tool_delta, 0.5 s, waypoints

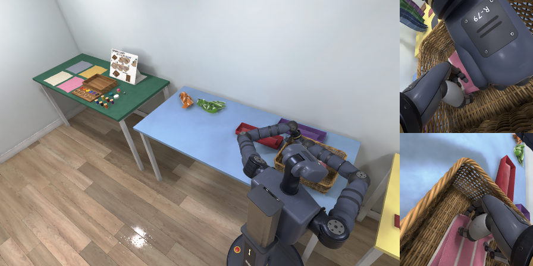R 474 1298 1011, 20 98 -7, -76 21 62, 19, tips 15 23 124, 15 71 126, 7 43 74, -10 40 66, -22 40 59. L 538 1297 1089, -6 100 5, -78 -8 62, 18, tips 15 -24 124, 15 -70 125, 6 -43 74, -10 -40 66, -22 -40 59. Base. Camera 1336, -7 69 72, 99 10 0

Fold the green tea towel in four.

R498493475500500500501t500500500i500500500m500500500r500501500l501500501 L500501474501500500501t500499500i500499500m500500500r500500500l500500500 B500500500
